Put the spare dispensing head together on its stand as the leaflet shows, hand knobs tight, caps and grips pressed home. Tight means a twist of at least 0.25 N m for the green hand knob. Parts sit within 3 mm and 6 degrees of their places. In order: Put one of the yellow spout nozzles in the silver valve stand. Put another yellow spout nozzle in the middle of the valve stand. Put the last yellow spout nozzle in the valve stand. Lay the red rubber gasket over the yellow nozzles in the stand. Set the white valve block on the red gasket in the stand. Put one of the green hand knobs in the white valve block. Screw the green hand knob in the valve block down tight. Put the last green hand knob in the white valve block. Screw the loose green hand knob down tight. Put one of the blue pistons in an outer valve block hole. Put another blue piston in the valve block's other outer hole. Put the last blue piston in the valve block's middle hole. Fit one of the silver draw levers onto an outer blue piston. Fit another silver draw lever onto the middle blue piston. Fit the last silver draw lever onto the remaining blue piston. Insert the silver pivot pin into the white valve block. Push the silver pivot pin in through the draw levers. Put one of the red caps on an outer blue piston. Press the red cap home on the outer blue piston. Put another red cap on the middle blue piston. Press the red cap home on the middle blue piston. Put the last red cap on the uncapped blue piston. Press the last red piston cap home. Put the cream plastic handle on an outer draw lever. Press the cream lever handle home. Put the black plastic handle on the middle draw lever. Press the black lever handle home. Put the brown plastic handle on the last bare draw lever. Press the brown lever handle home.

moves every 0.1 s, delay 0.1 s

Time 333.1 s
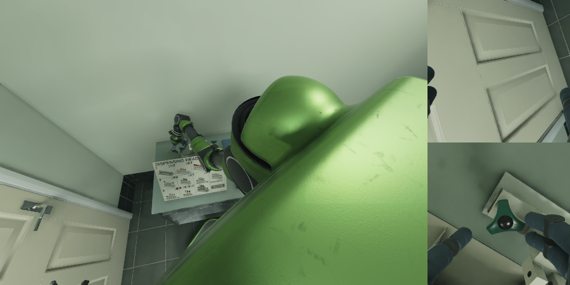C555 R443713390499600500557500582055t500463645i512535646m488536646e498640333 L360703213435571527565571473126t500575645i512426647m488426647e471657199 E448555

R502499498500476499500
R501500499500476499500
R501502499500477499500
R501504499500480500500
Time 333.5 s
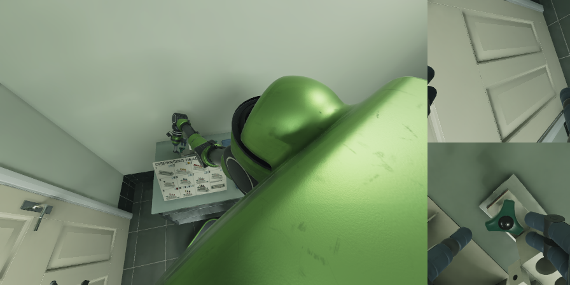C555 R443713390500600500533500595055t500463645i512535646m488536646e495637336 L360702213435571527565571473126t500575645i512426647m488426647e471657199 E448555

R502507498500485500500
R502508499
R502509499500496500500
R501509499
